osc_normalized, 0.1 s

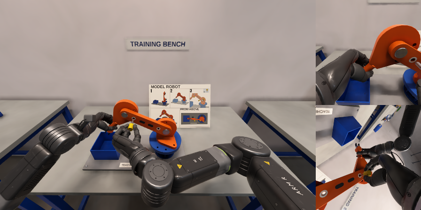R 441 102 1059, 100 -1 5, 2 98 -17, 11, tips 15 34 124, 25 59 124, 8 61 125, -10 43 55, -22 42 51. L 527 205 993, 39 -55 -74, -92 -31 -26, 15, tips 15 -34 124, 22 -61 125, 4 -66 125, -12 -72 121, -29 -63 109. Base. Head 0 29. Camera 120 1 1368, 84 0 -54, 0 -100 0

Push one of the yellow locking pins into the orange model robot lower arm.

[0.005, 0.000, 0.000, -0.001, -0.006, 0.005, 1.00, 0.000, 0.000, 0.000, 0.000, 0.000, 0.000, 0.000, 0.000, 0.000, 0.000, 0.000, 0.000, 0.000, 0.000, 0.000, 0.000, -0.002, 0.003, 0.000, 0.000, 0.000, 1.00, 0.000, 0.000, 0.000, 0.000, 0.000, 0.000, 0.000, 0.000, 0.000, 0.000, 0.000, 0.000, 0.000, 0.000, 0.000, 0.000, 0.000, 0.000, 0.000, 0.000]
